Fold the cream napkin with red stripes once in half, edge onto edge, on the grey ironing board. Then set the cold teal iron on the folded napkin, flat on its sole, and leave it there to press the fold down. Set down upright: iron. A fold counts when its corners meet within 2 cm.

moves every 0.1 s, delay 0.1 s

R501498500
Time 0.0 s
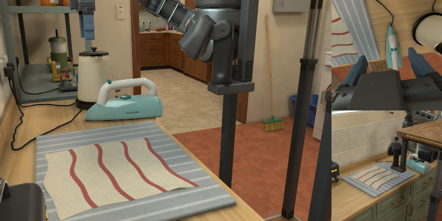C518 R432523505500600500463500593094e489492569

R501499500
hold
Re500498501
hold
Re500497502
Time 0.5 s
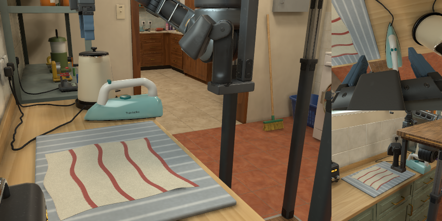C518 R432523505500600500463500593094e489492569

Re500497502
Re500495502
Re500495503
Re499494503
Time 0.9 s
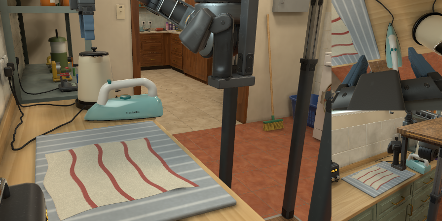C518 R432523505500600500463500593094e489489570

Re499494503
Re500493503
Re500493503
Re500493503
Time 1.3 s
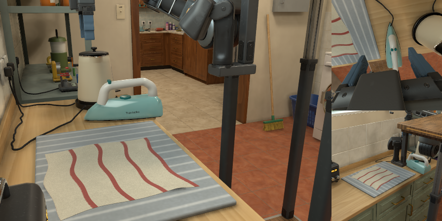C518 R432523505500600500463500593094e489487571

R501499500e500492503
Re500492503
Re500492503
Re500492502
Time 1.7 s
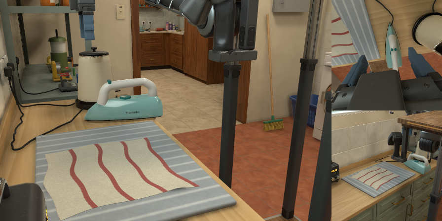C518 R432524505500600500463500593094e489484572

Re500493502
Re499494502
Re499492502
Re500491502
